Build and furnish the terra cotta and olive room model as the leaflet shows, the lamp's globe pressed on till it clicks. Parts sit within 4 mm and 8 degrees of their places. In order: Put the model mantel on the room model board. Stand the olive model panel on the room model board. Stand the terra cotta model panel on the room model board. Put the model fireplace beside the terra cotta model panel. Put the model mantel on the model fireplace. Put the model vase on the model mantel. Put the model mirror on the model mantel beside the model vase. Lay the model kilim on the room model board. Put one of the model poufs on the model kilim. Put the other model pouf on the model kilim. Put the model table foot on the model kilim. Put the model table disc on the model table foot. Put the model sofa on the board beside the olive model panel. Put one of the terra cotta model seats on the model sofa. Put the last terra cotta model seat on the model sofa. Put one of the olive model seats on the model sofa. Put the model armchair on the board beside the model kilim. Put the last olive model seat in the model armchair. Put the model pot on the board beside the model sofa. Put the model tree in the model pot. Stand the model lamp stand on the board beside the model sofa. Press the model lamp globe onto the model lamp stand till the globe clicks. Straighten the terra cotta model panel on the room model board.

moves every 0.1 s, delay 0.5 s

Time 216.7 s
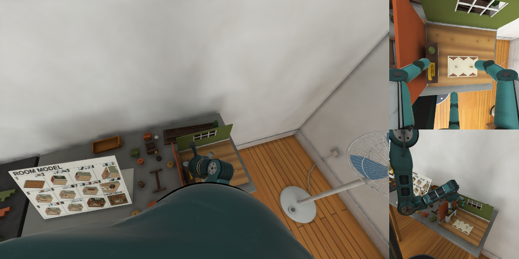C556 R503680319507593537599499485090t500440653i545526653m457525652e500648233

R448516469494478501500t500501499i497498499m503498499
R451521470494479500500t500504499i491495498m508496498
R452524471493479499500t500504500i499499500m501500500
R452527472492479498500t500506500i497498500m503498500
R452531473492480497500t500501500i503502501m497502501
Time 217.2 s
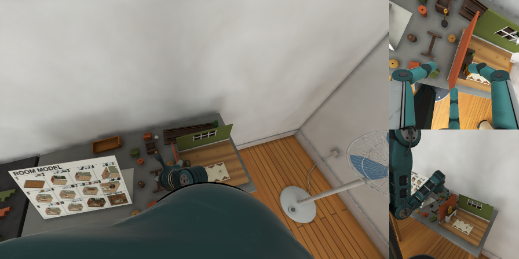C556 R474675304493593535598500519065t500455653i534520653m467519652e507647228

R455534474492483496500t500501500
R460535475492485495500
R468536479492488493500
R475536485492491492500
R483536491493494493500
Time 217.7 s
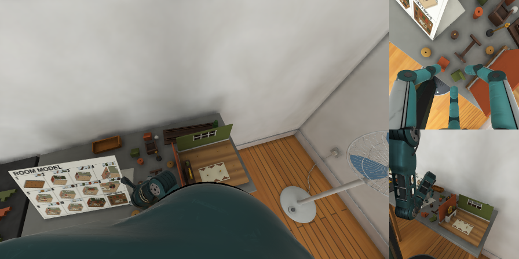C556 R447688288486597519584501555053t500463652i529517652m471517652e509649238

R491535496495497495500
R497532499
R500527500
R501515500
hold
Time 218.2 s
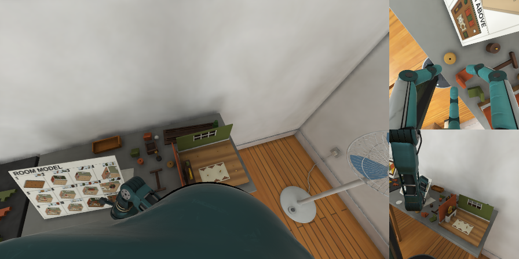C556 R430707277496600503570500572056t500463652i531518652m469518652e496649250

R500500500
hold
hold
R500502500
R500505501
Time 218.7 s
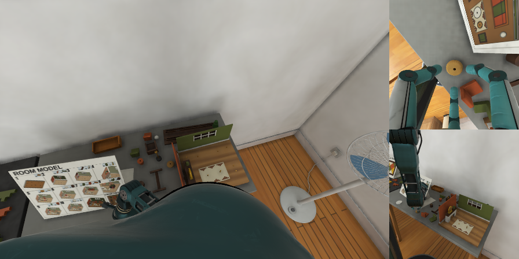C556 R428720277500600500568501573056t500463652i532518652m469518652e493648252

R500505501
R500505501
R499505501
R499506501500500499500
R500506500
R500505500
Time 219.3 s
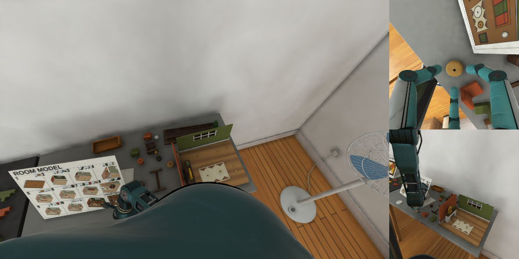C556 R428722277499600500568501573056t500463652i532518652m469518652e493648253

R500505500
R500506500
R500506500
R500505500
R500505500
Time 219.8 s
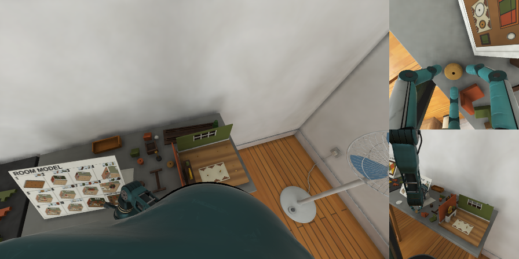C556 R428725277500600500568500573056t500463652i532518652m469518652e492648253

R500504500
R500500500
hold
R500500500
hold
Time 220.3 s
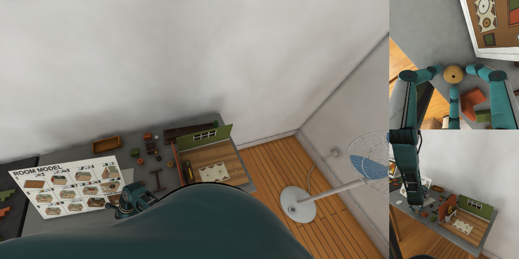C556 R428728277500600500568500573056t500463652i532518652m469518652e491648254

hold
hold
Rt500502500i499499500m502499500
R500501500t500508500i494496500m506496500
Rt500512500i490494500m510494500
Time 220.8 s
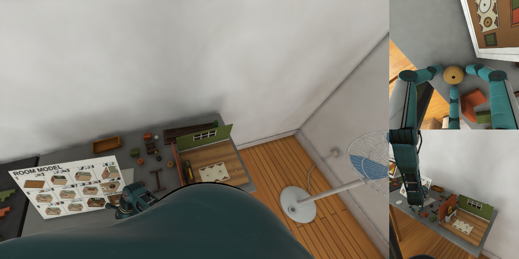C556 R428728277500600500568500573056t500463652i531518652m469518652e491648254

R501500499t500512500i490494500m510494500
Rt500502500i498499500m502499500
R500501500t500504498i494497497m506497497
R500501500t500508496i489494495m510494495
R500500500t500510496i488493495m512493495
Rt500509497
R500499500
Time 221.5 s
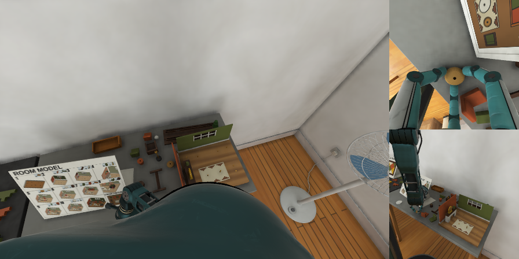C556 R428728277500600500568500573038t500474653i525514653m476514653e491648254

R500489500501500502500t500508497
R501478500502501503500
R505469502503502505500
R510463505505503508500
R520460509505505508500
R530459513504508506500
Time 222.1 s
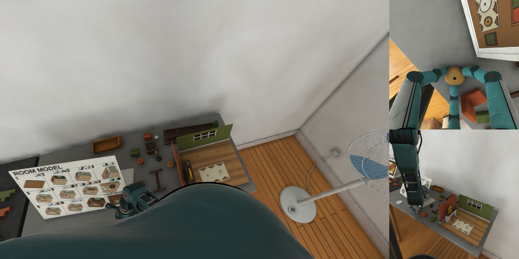C556 R428726277499600500568500573036t500475652i524514652m477513652e492648253

R538459518504511504500
R543461521504513503500
R545464523504515501500
R545466524505517500500
R546468525505518499500
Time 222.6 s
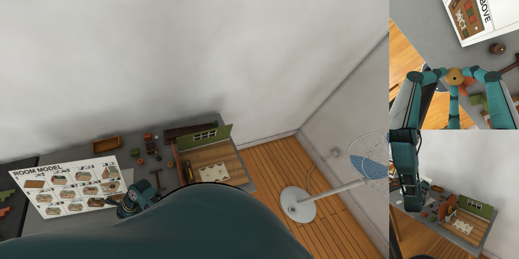C556 R436706281487599509574504567036t500475652i524514652m478513652e505649243

R548469526506519499500
R551474526506520498500
R553481525506520497500
R555490525504520496500
R556499526501520496500
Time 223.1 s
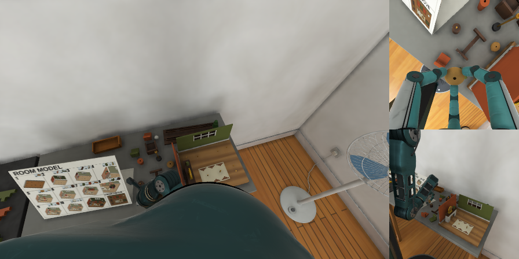C556 R460686294487597520590503544036t500475652i524514652m478513652e509648231

R556507527499519496500
R555514526498517497500
R554521526497515498500
R553525527495512498500
R549528525494510499500
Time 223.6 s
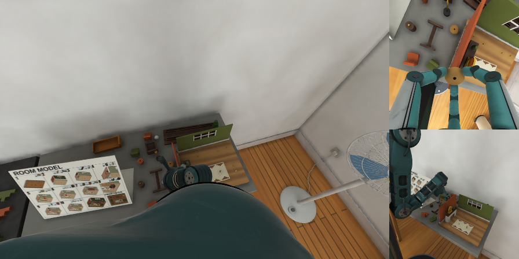C556 R490677307500595530600497508036t500475652i524514652m478513652e501648231

R545530523494508501500
R539531520493506502500
R534531518492504503500
R527531514490503505500
R520529510489502506500
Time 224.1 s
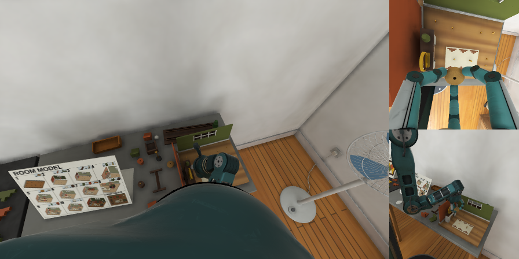C556 R518689320509597521598495483036t500475652i524514652m478513652e503649247

R511527506492501504500
R504524502
R500515499499500500500
R500504499
hold
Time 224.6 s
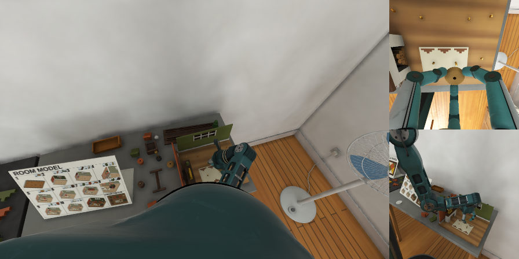C556 R535706328502600503597499476035t500475652i524514652m478513652e516645266

hold
hold
R498502501499500500500
R497504502497500499500
R498504502i489492496m510494496
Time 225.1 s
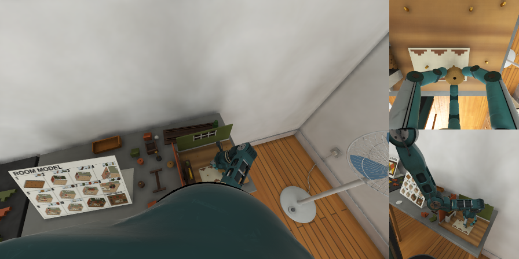C556 R536713329500600500597500476035t500475652i524514652m478513652e518644270

R499504501i489492496
R500505501i490492496
R500504501i490492495
R500504500i490492495
R500505500i489492495
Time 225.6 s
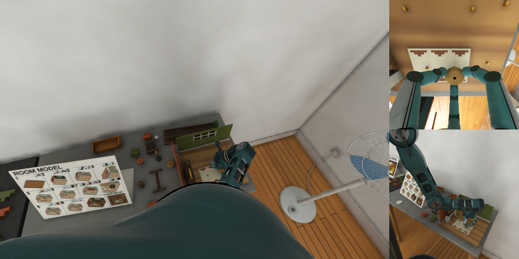C556 R535714329501600497597498476035t500475652i524514652m478513652e518644271

R501505500i490492495
R500500500i490492496
Ri490492496
Ri490492496
Ri490492495
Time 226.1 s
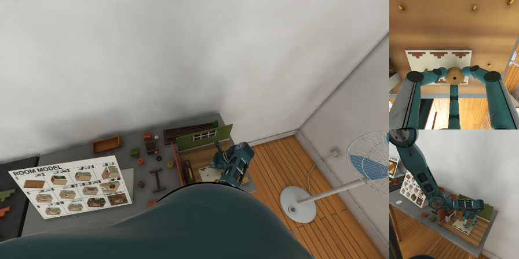C556 R535716329501600497597498476035t500475652i523513652m478513652e518643272

Ri490492495
Ri490492495
R500500501i490492496
Ri490492496
Ri490492496
R500502501i490492495
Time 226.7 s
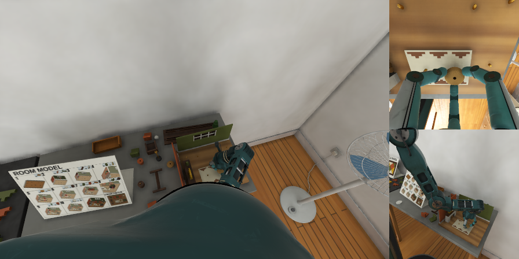C556 R535716329501600497597498476035t500475652i523514652m478513652e518643272

R500504501i490492495
R500505501i490492495
R500505501i490492496
R500505501i490492496
R501505501i490492496
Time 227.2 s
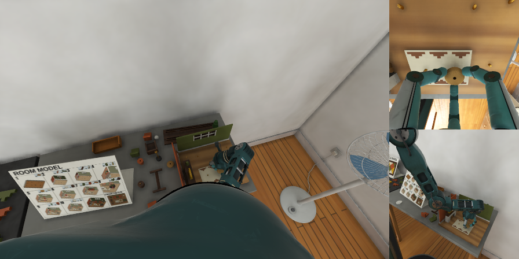C556 R535717329501600497597498476035t500475652i523514652m478513652e518643272

R501505501i490492495
R501506500i490492496
R501506501i490492496
R500506501i490492496
R500504501i490492496
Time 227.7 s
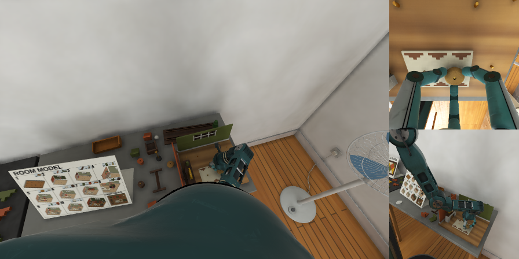C556 R535719329501600497597498476035t500475652i523513652m478513652e519643273

Ri490492496
Ri490492496
Ri490492496
Ri491493496m509494496
Rt500503499i496497499m504497499
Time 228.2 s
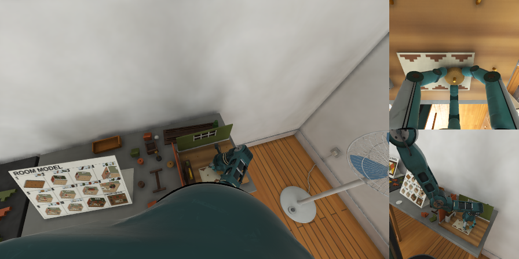C556 R535722329501600497597498476035t500475652i523513652m477513652e519643273

R500502501t500499500i501500500m499500500
Rt500499500
R500501500t500498500i502501500m499501500
R500501500499500500500t500498500i502501500m499501500
Rt500498500i502501500
R499493500t500498500i503502500m499501499
R499482500t500497500
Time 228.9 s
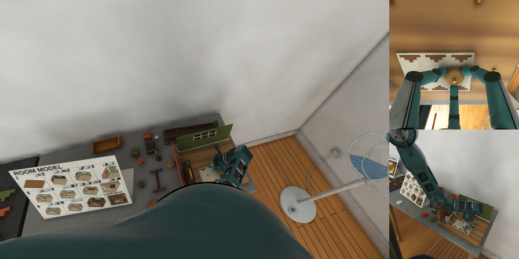C556 R535722330501600498597498476038t500473652i524514652m476514652e520643274

R499475500499496499500t500498500i501501500m499501500
R500473499498489499500
R502477494499483497500t500499501
R506483487500479494500i500500501
R508490481504478489500
R508493480509478485500
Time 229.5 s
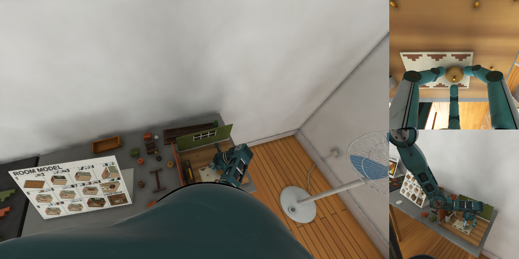C556 R535717330501600497597498477044t500470652i527516652m474515652e518643272

R507495479510477483500
R506496480507476482500
R506497483503475483500
R506496485500474484500
R507496486498473485500
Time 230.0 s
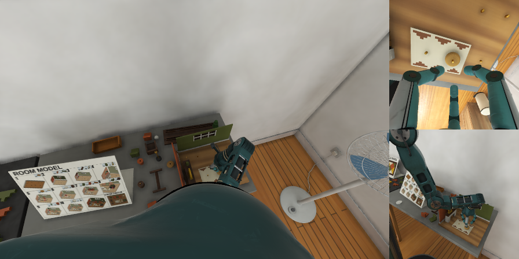C556 R538707323515599503598484511046t500469653i527516653m473515652e513646264

R507496486496472486500
R506495486494472487500
R506495486493472488500
R507494486491473490500
R507492486489473491500
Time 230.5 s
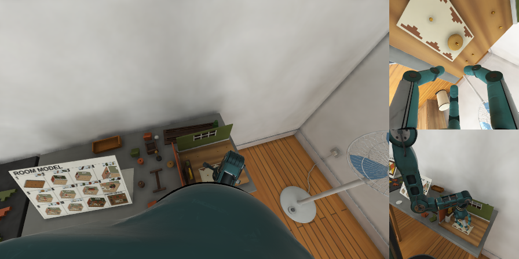C556 R542704314538589525573455551045t500469653i527516653m473515652e504649249

R507491485489474492500
R508491483489476494500
R510488481489478497500
R511486478490480501500
R509489483493486502500
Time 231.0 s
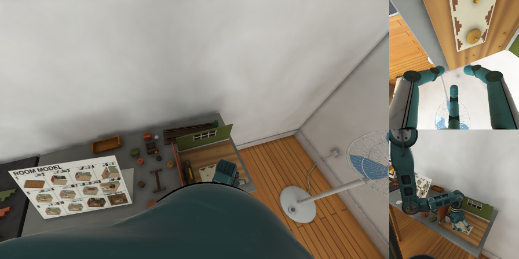C556 R546701307540585535526453584045t500469653i527516653m473515652e501649241

R504496493
hold
hold
hold
B494500500
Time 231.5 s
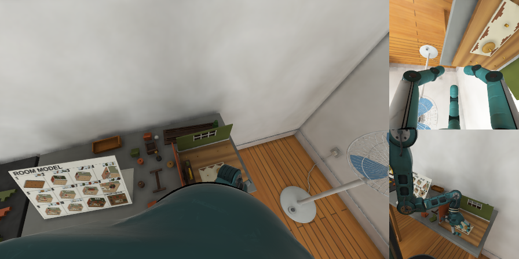C556 R551695297529589534485469594045t500469653i527516653m473515652e498649238

B481500500
B466500500
B454500500
B447500501
B447500501
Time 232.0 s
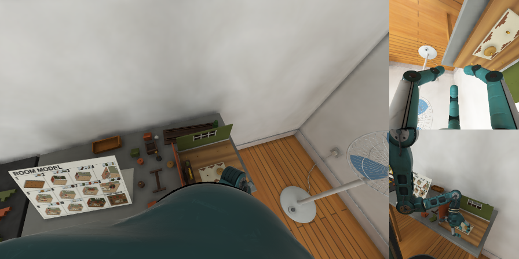C556 R551695296528590533483471594045t500469653i527516653m473515652e498649237

B454500501
B465500500
B480500500
B494500502
B500500508
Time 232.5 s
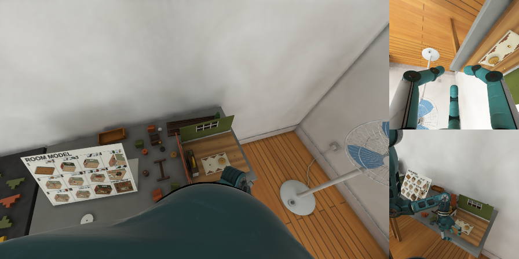C556 R551695296529590533483471594045t500469653i527516653m473515652e497649236

B499500516
B497500525
B496500534
B495500542
R499499500 B494500549
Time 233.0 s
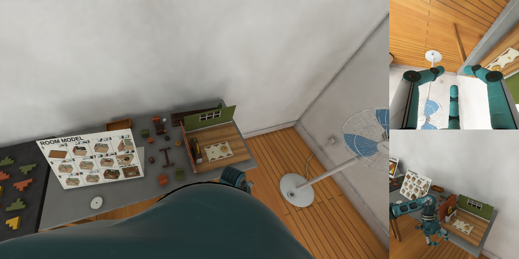C556 R551694296529590534483470594045t500469653i527516653m473515652e498649238

B494500555
B493500561
B492499567
R499500499 B491499572
B491499576
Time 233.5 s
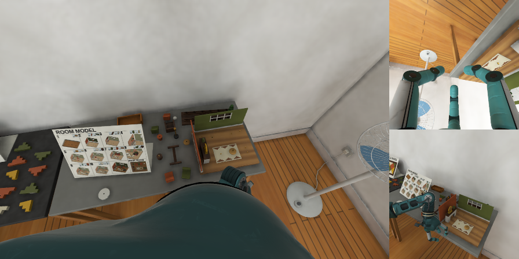C556 R551694296529590533483470594045t500469653i527516653m473515652e498649238

B490499578
B490499580
B490499581
B490499581
B490499580
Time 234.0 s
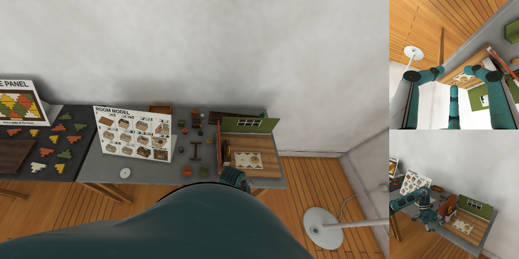C556 R551694296529590533483471594045t500469653i527516653m473515652e497649237

B491499579
B491499577
B491499573
B492499569
B493499564
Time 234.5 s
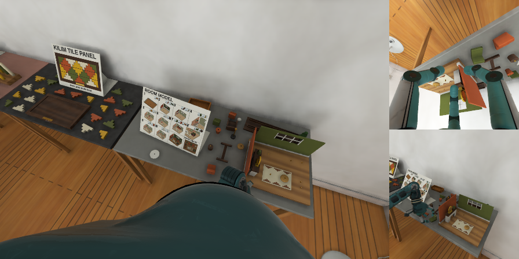C556 R551695296529590533483471594045t500469653i527516653m473515652e497649237

B493499558
B493499551
B494499544
B496499536
B497500529
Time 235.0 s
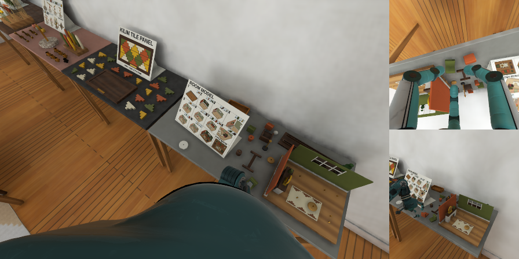C556 R551694296529590533483471594045t500469653i527516653m473515652e498649237

R501500500 B498500521
B499500513
B501500504
B506500495
B515499487
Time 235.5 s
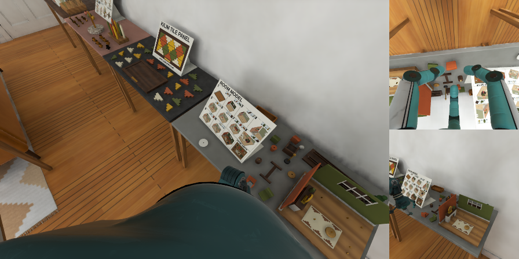C556 R551694296529590533483471594045t500469653i527516653m473515652e498649238

B524499481
B533499477
R502502503 B542499471
B550498463
B555498457
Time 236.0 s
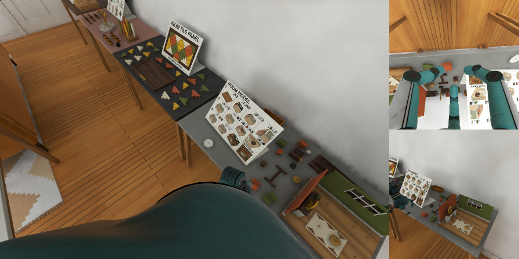C556 R551694296529590534483470594045t500469653i527516653m473515652e499649240

R501500501 B560497453
B564497450
B567497448
B569497447
B568496445
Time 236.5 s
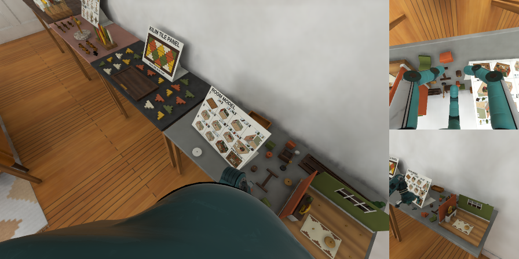C556 R552695296529590533483471594045t500469653i527516653m473515652e499649241

B567496446
B564497450
B561497454
B555497456
B549498462
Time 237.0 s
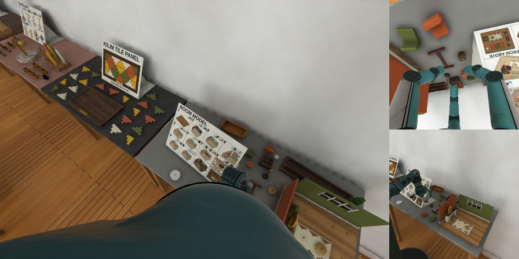C556 R552694296529590533483471594045t500469653i527516653m473515652e499649241

B542498468
B534499474
B525499482
R499499498 B516499489
hold
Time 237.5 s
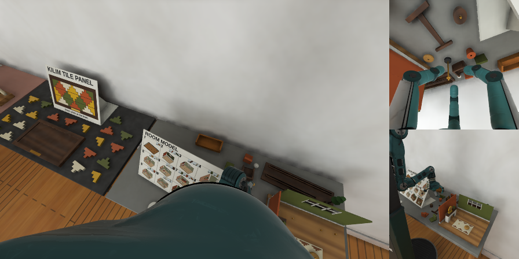C556 R551695295528590533483471594045t500469653i527516653m473515652e498649239

hold
hold
hold
hold
hold
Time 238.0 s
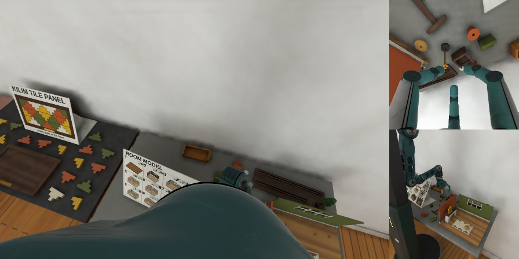C556 R551695295528590533483471594045t500469653i527516653m473515652e497649237

hold
hold
hold
R510503489495499501500t500495500i504502500m496503501 B500500500
R522507479490498503500t500494500i505503500m495503501
